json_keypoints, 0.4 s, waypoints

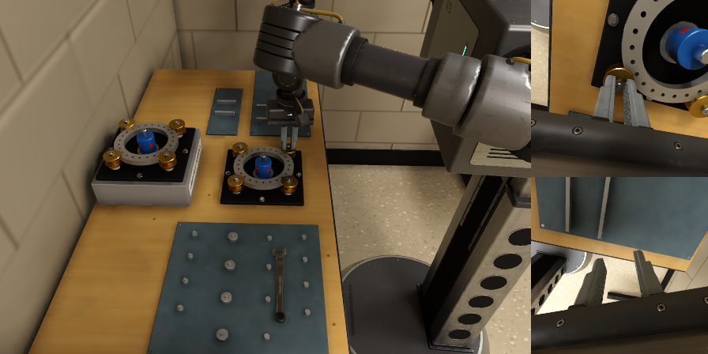R 409 -383 159, 0 0 -100, 50 -87 0, 36. L 420 -98 54, 0 0 -100, 99 14 0, 12. Base. Camera 399 752 727, 7 -73 -68, -100 -10 0
{"right": {"points": [409.3, -383.1, 279.5, 395.5, -358.5, 159.6, 423.1, -406.7, 159.4]}, "left": {"points": [420.6, -97.7, 174.4, 436.1, -95.3, 54.4, 404.3, -99.8, 54.5]}, "base": [0.0, 0.0, 0.000]}

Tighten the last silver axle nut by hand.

{"right": {"points": [409.4, -383.3, 279.4, 395.6, -358.6, 159.5, 423.2, -406.8, 159.3]}, "left": {"points": [420.4, -98.1, 174.5, 430.1, -97.2, 54.5, 410.0, -98.5, 54.5]}}
